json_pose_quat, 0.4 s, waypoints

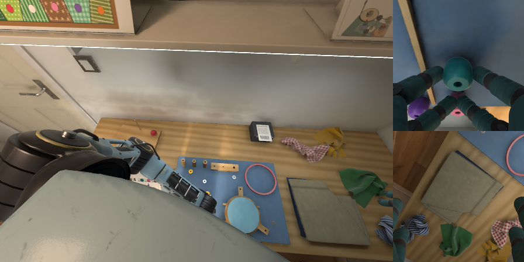R 378 -441 412, 0 0 -100, 50 87 1, 112, tips 19 -66 131, 19 66 131, -19 66 131, -19 -66 131. L 151 102 40, -13 31 -94, -92 -39 0, 27, tips 19 21 131, 19 -22 132, -19 -9 131, -19 5 131. Base. Head 29 57. Camera 113 31 840, 47 26 -84, 48 -88 0
{"right": {"position": [0.378, -0.441, 0.412], "rotation": [0.001, 0.257, 0.966, 0.003], "gripper": 0.112, "thumb": [0.019, -0.066, 0.131], "index": [0.019, 0.066, 0.131], "middle": [-0.019, 0.066, 0.131], "ring": [-0.019, -0.066, 0.131]}, "left": {"position": [0.151, 0.102, 0.040], "rotation": [0.096, -0.821, 0.544, 0.143], "gripper": 0.027, "thumb": [0.019, 0.021, 0.131], "index": [0.019, -0.022, 0.132], "middle": [-0.019, -0.009, 0.131], "ring": [-0.019, 0.005, 0.131]}, "base": [0.000, 0.000, 0.000], "head": [0.500, 1.000]}

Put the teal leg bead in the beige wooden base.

{"right": {"rotation": [0.002, 0.257, 0.966, 0.003]}, "left": {"position": [0.165, 0.097, 0.083], "gripper": 0.010, "thumb": [0.019, 0.016, 0.130], "index": [0.019, -0.014, 0.130], "middle": [-0.019, -0.003, 0.128], "ring": [-0.019, -0.001, 0.129]}, "head": [0.499, 0.998]}
